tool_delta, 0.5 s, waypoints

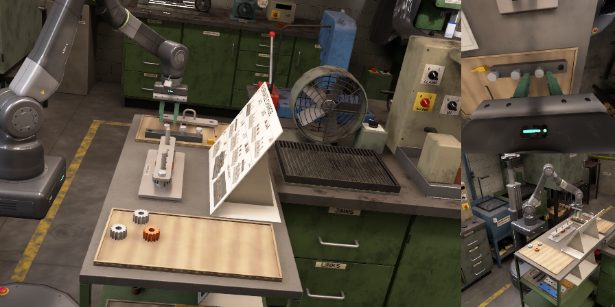R -127 657 1689, 0 100 0, -100 0 -4, 35. Base. Camera 737, 5 41 91, 99 -13 0

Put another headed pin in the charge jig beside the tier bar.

R503502519 B500500500
